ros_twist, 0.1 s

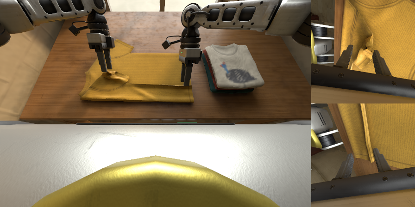R 345 -121 846, -65 0 -76, 76 0 -65, 48. L 409 211 850, -65 0 -76, 76 0 -65, 48. Base. Head 0 69. Camera 96 0 1228, 36 0 -93, 0 -100 0

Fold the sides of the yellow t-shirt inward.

right_twist: {linear: {x: 0.101, y: -0.005, z: 0.058}, angular: {x: 0.00, y: -0.45, z: 0.01}}
right_gripper: {position: 0.050}
left_twist: {linear: {x: 0.099, y: -0.003, z: 0.047}, angular: {x: 0.00, y: -0.44, z: 0.00}}
left_gripper: {position: 0.050}
cmd_vel: {linear: {x: 0.000, y: 0.000}, angular: {z: 0.00}}
head: {pan: 0.00, tilt: 0.00}
